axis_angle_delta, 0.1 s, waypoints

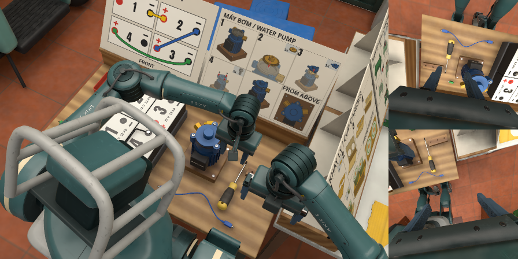R 245 -268 376, 0 0 -100, -1 -100 0, 110. L 394 -129 246, -4 0 -100, 3 100 -1, 52. Base. Camera -98 -231 1163, 48 22 -85, 47 -88 3

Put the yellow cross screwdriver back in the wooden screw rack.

right position: 0.0 0.1 0.0; rotation: 0.02 -0.94 0.34 0.3; gripper: 11.0
left position: -0.2 2.3 2.5; rotation: 0.21 0.89 -0.40 1.2; gripper: 6.3
base: 0.0 0.0 0.0
